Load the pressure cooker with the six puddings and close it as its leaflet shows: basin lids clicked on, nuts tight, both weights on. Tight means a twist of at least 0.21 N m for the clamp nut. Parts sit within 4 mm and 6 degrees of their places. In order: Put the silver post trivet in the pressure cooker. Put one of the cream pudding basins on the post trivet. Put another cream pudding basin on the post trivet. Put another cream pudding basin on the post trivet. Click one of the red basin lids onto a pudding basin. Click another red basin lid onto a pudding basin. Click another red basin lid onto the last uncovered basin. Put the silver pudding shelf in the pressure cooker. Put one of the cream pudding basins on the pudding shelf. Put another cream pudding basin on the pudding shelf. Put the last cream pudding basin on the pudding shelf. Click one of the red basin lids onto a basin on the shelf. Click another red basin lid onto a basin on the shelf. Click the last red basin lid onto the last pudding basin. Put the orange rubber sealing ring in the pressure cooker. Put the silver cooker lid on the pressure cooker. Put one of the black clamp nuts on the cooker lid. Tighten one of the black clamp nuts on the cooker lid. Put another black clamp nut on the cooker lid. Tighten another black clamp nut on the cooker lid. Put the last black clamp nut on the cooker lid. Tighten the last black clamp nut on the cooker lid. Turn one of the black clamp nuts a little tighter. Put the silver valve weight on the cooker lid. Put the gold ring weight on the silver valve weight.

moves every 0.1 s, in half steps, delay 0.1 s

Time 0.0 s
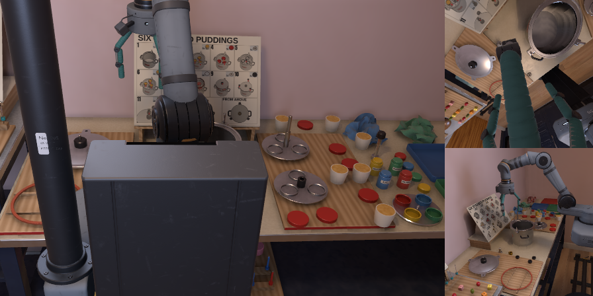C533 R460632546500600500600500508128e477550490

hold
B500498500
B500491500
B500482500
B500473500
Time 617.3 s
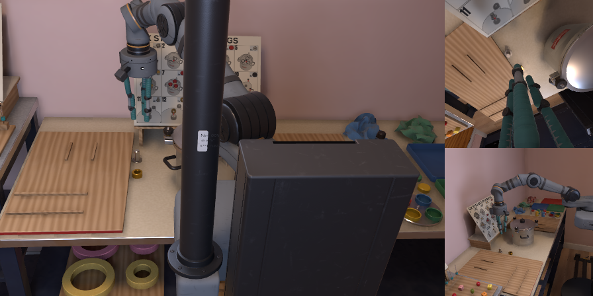C533 R452669558501600500595499532032e482582510

R481566517502470501500
R484566515502474501500
R488562512502480501500
R492554507501488503500
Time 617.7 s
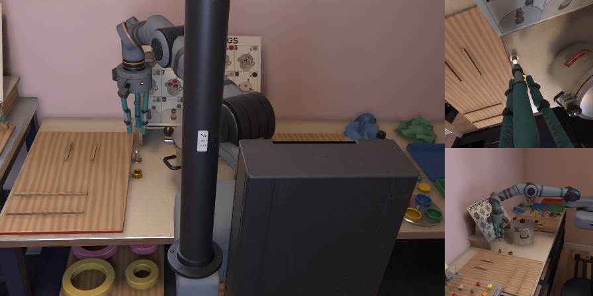C533 R448683562501600500585499552032e479598514

R497546505
R500534504
R500524504
R499512502
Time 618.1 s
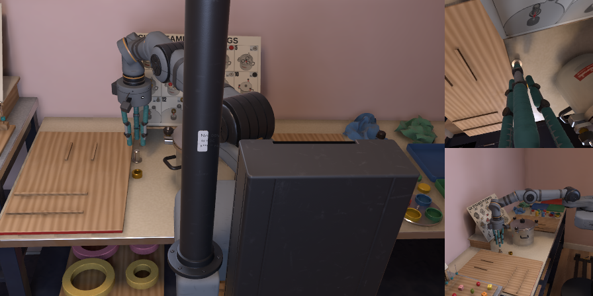C533 R447693563500600500582500557032e478607515

hold
hold
hold
R497514501
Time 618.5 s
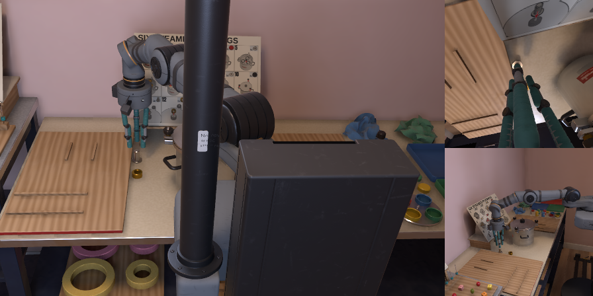C533 R447695563500600500582500557032e478608515

R497528501500500500496
R500534500
R500534500
R500530500
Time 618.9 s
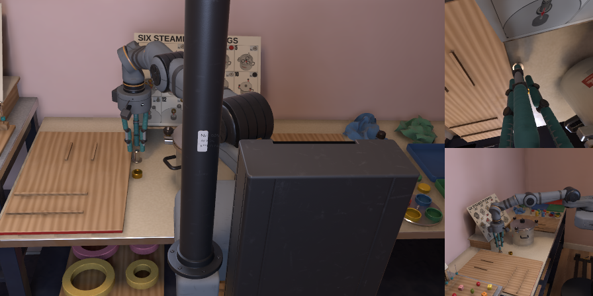C533 R447699563500600500582500557028e478613514

R500524500e495532493
hold
R498504499
hold
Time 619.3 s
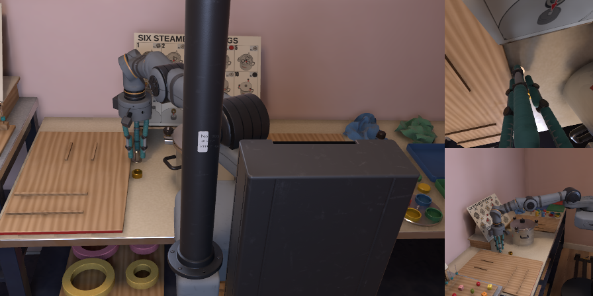C533 R447705563500600500582500557028e477620514

hold
hold
R499500502
hold
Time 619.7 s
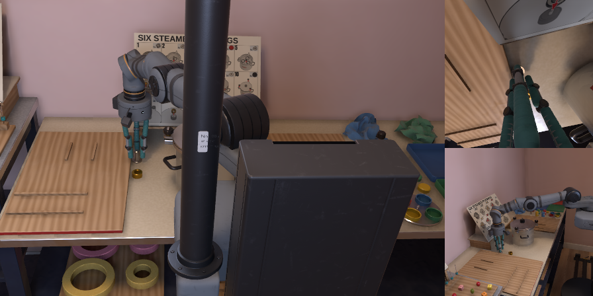C533 R447705563500600500582500557028e477620513

R502500501
hold
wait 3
R500500500500500500486
hold
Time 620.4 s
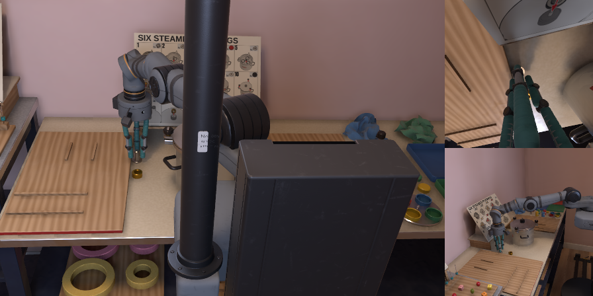C533 R447704563500600500582500557028e477620514

hold
hold
hold
hold
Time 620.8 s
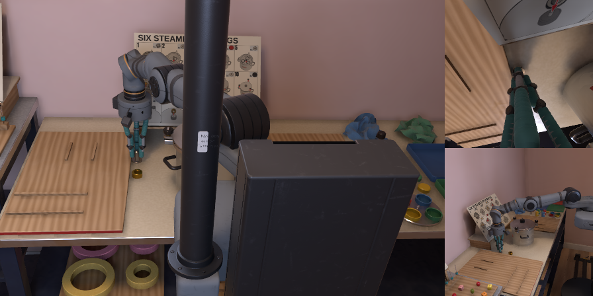C533 R447704563500600500582500557017e477620514

R500500500500500500496
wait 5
R499484502
R498468504
R499458502e491464496
R504454497
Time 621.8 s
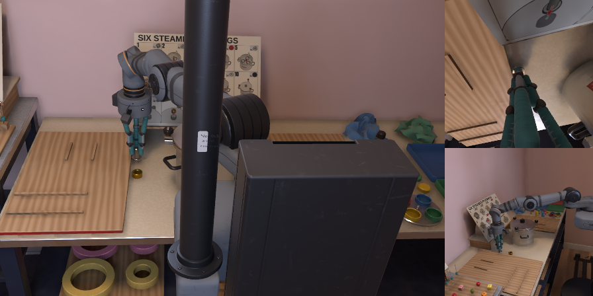C533 R447701564500600500582500557017e477618514

R505448494
R508442493
R513432491e496440485
R516420490
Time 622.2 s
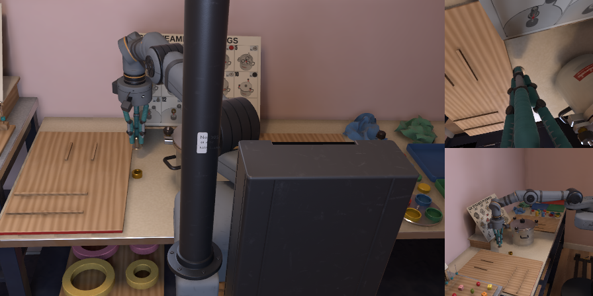C533 R447690563499600501582500557017e475605512

R517416488
R519416487
R520416490
R520416490
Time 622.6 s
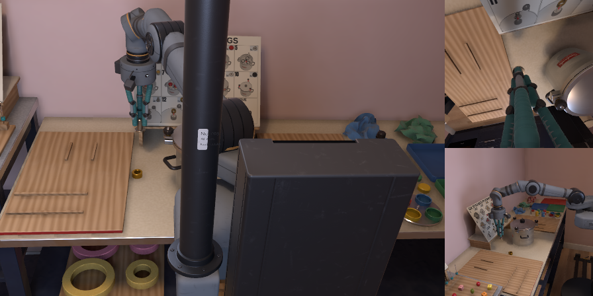C533 R451672561499600501582500557017e477590508

R526418488
R532420484
R543428481
R553438477
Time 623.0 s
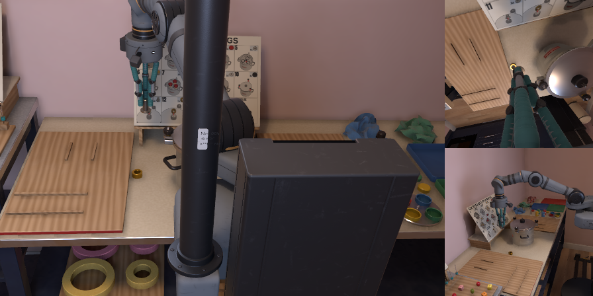C533 R456654558499600501582500557017e481576504

R564450473e533450467
R570460469
R577474468
R584486469
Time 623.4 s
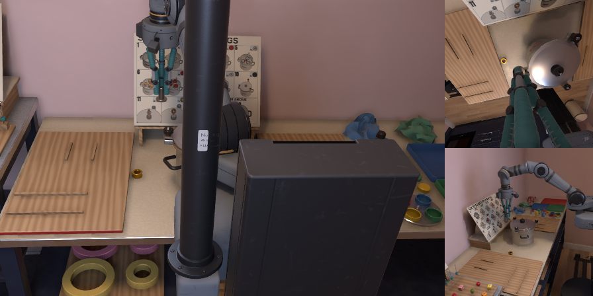C533 R470642552499600501582500557017e488564496

R585494472
R583494471
R577494473
R570496474
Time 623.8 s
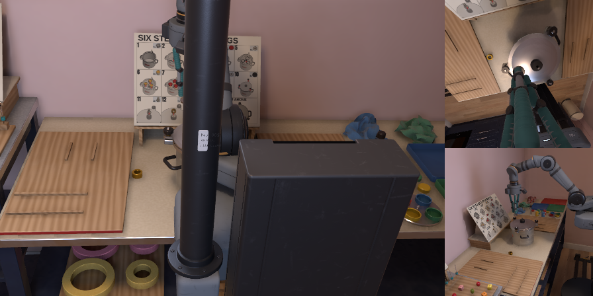C533 R488640546499600501582500557017e497555488

R559502479
R545508484
R524516492
R508520497
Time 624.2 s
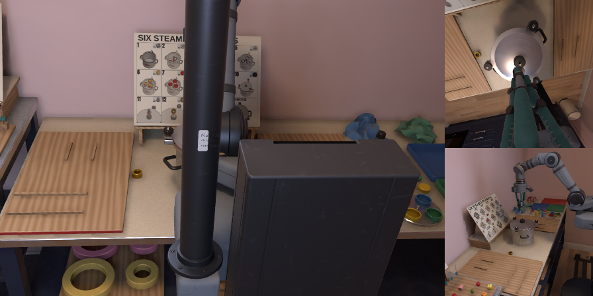C533 R501640541499600501582500557017e503551483

R500514500
hold
hold
R500498500
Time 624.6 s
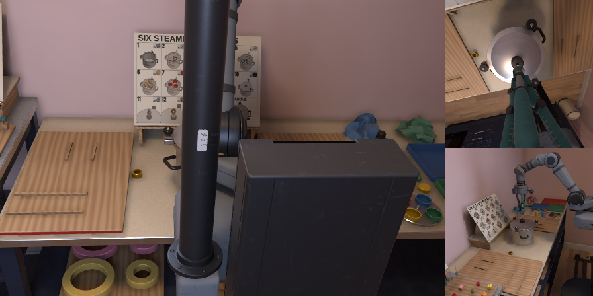C533 R502643540500600500582500557017e503552484

R500500500e499510497
R499510502
R498518499
R500522500
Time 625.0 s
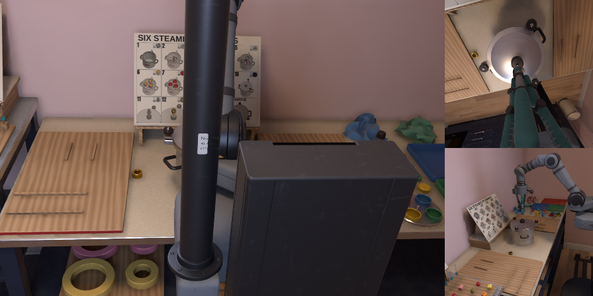C533 R502644540500600500582500557017e503553484

R500524500
R499520502
R499514502
R500508500
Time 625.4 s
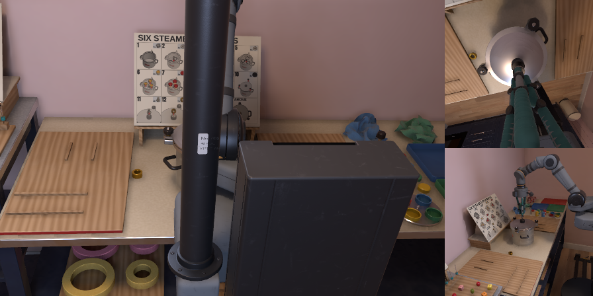C533 R502649541500600500582500557017e503555485

hold
hold
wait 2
R503500499
R503502499
